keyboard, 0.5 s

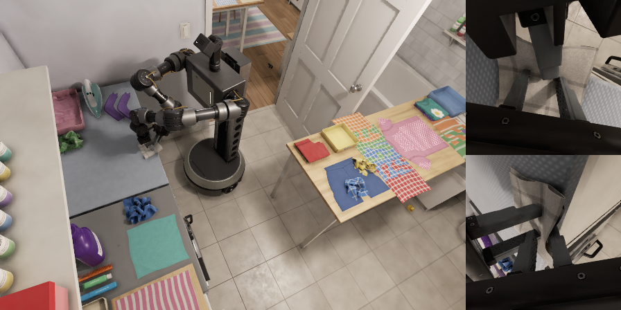R -359 1375 988, -42 66 -63, 37 75 54, 20. L -385 1381 968, 15 99 8, 54 -1 -84, 38. Base. Camera 2238, 8 83 56, 100 -9 0

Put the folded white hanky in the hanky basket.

R> d3 f2 w5 x13
